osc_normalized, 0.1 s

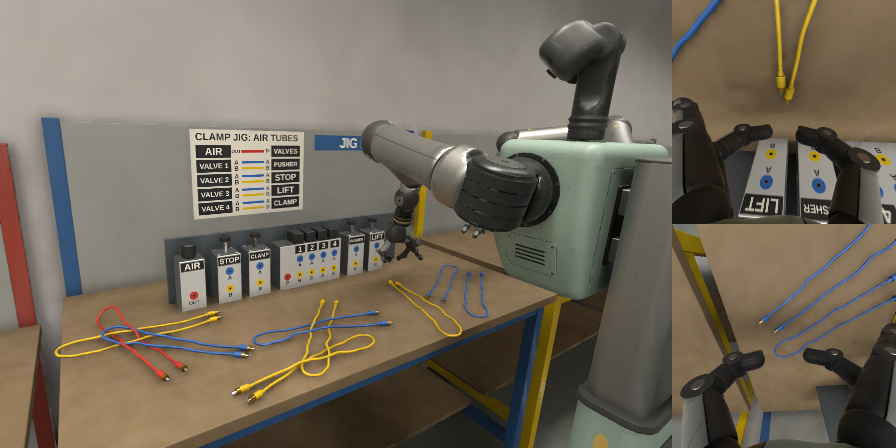R 476 -362 186, 9 0 -100, -1 100 0, 40, tips 0 -30 129, 23 103 129, 0 28 130, -23 102 129. L 613 -59 89, 23 -8 -97, 10 99 -5, 23, tips 0 22 129, 23 -98 134, 0 -20 131, -23 -100 131. Base. Camera -314 812 527, 80 -54 -25, -55 -83 4

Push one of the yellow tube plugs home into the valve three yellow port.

[0.000, 0.000, 0.000, 0.000, 0.000, 0.000, 0.37, 0.000, 0.000, 0.000, 0.000, 0.000, 0.000, 0.000, 0.000, 0.000, 0.000, 0.000, 0.000, -0.001, 0.003, -0.036, 0.002, -0.005, -0.003, 0.62, 0.000, 0.000, 0.000, 0.000, -0.007, -0.009, 0.000, 0.000, 0.000, 0.000, 0.000, 0.000, 0.000, 0.000, 0.000]
